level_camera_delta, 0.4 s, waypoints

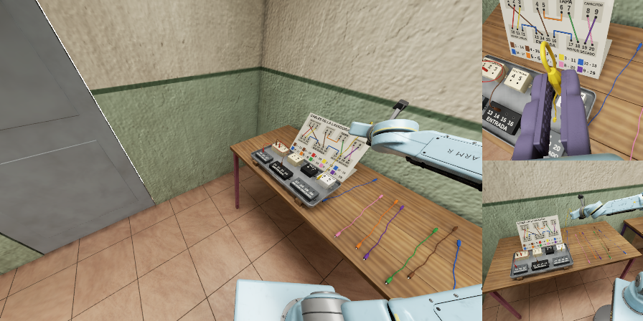R 469 294 512, 41 38 83, 90 0 -44, 9. Base. Camera 740, 0 65 76, 100 0 0

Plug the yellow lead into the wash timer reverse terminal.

R458502534500500500491 B500500500
